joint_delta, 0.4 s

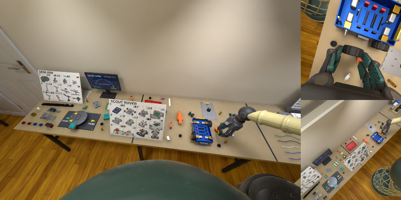R joints 84 96 62 109 88 53 115, 449 -623 865, 4 17 -99, 97 -24 0, 54. Torso joints 826. Base. Camera 126 -18 1674, 67 -12 -74, -18 -98 0

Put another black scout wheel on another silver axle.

R459502461491619384409490 B500500500
